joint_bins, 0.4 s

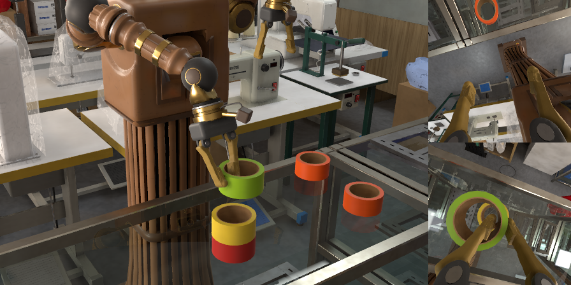R joints 116 23 44 70 -68 -46 33, 671 -216 174, 42 4 -91, 9 -100 -1, 16. L joints 172 18 25 126 -24 -57 38, 326 178 302, -3 0 -100, 0 -100 0, 100. Torso joints 546. Camera 1454 -764 674, -76 50 -41, 55 84 1

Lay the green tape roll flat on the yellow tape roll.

121 135 132 126 122 130 124 1 128 128 128 128 128 128 128 255 128
